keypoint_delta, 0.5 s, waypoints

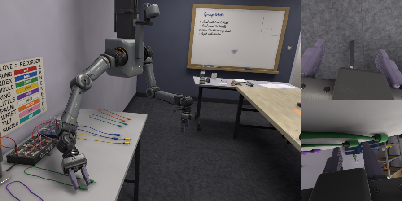R -253 610 808, 52 50 -69, 80 0 60, 39. L 290 690 1619, 0 100 0, -41 0 -91, 94. Base. Camera 1436, 1 29 96, 100 -5 0

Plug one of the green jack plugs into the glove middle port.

R500505500519500515479500485 L500500500 B500500500
